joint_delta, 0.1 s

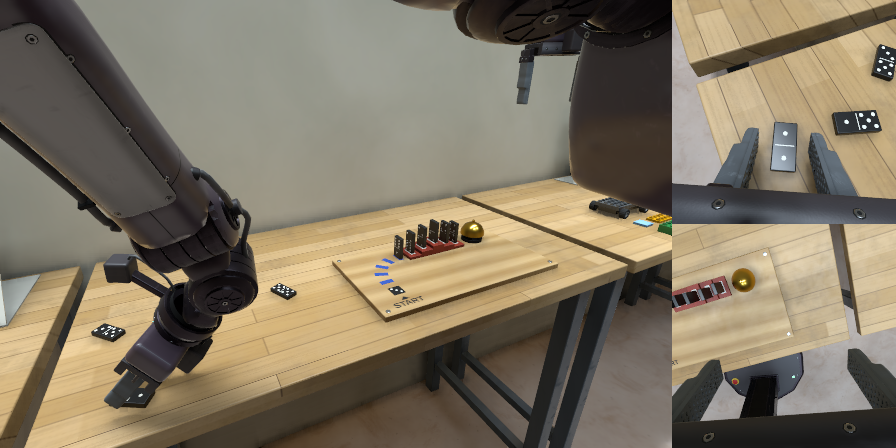R joints 133 34 -118 100 -83 33 149, 481 -174 337, 0 0 -100, 0 -100 0, 110. L joints 65 107 -119 120 -19 -57 -27, 241 580 37, 20 65 -73, 96 -30 0, 44. Torso joints 758. Base. Camera -148 397 379, 91 -20 -38, -22 -98 -2

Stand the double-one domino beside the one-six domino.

R500499500499500500500500 L499496498497501500502500 B500500500
